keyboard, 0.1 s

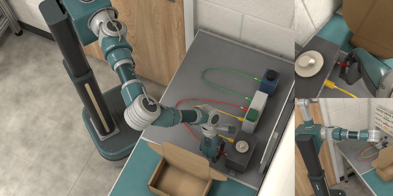R 118 1807 639, 43 90 9, -43 29 -86, 2, tips 18 34 106, 18 57 108, 6 45 63, -10 43 56, -22 42 51. Base. Camera 1845, -9 89 45, 99 10 0

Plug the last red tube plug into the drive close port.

> d1 s1 x2
